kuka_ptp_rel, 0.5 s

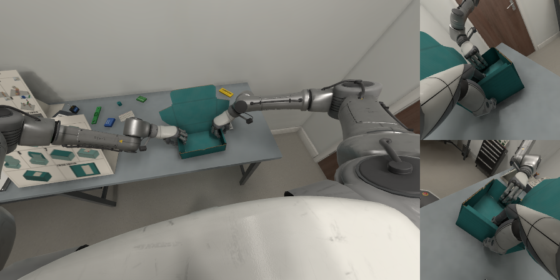R joints 52 58 -76 107 94 -42 -45, 540 -174 32, -1 0 -100, -3 100 0, 3, tips 17 39 134, 25 59 135, 7 59 135, -11 58 131. L joints 72 46 -117 99 28 13 34, 537 50 29, 1 -25 -97, -2 97 -25, 16, tips 17 -40 131, 24 -72 135, 6 -73 135, -11 -74 131. Torso joints 816. Base. Head -13 58. Camera 123 -16 680, 52 -12 -85, -23 -97 0

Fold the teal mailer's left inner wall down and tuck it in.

R: PTP_REL {A1 0.06, A2 -0.01, A3 -0.03, A4 0.04, A5 -0.07, A6 -0.02, A7 0.13}
R: GRIP(0.0)
L: PTP_REL {A1 12.03, A2 -6.02, A3 -10.51, A4 3.11, A5 2.26, A6 -9.83, A7 8.25}
L: GRIP(0.0)
L: SET_thumb({thumb_x 0.7, thumb_y -6.3, thumb_z -3.1})
L: SET_index({index_x 0.0, index_y 3.8, index_z -1.8})
L: SET_middle({middle_x 0.1, middle_y 1.9, middle_z -0.9})
L: SET_ring({ring_x 0.0, ring_y 3.1, ring_z 0.1})
